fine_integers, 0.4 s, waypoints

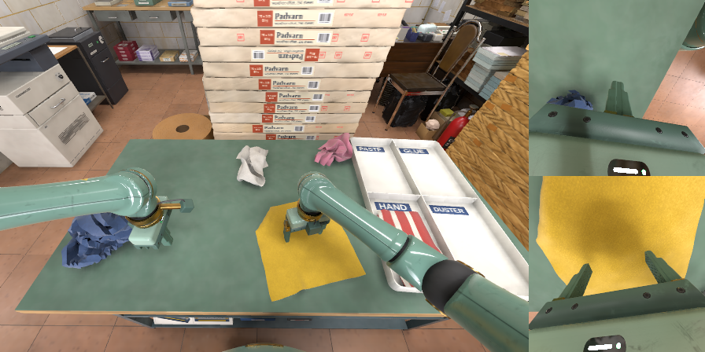R 425 -117 858, -1 0 -100, 25 -97 0, 95. L 368 252 932, 0 0 -100, -100 1 0, 0. Base. Head 0 48. Camera 119 0 1458, 67 0 -74, 0 -100 0
42521,-11723,85843,31150,3955,-100,9484,36790,25159,93194,22098,-22310,26,0,0,0,0,11,8364

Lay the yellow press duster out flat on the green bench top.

42470,-11832,83090,31154,3949,37,9484,36778,25142,93197,22099,-22304,26,0,-14,13,0,0,8363
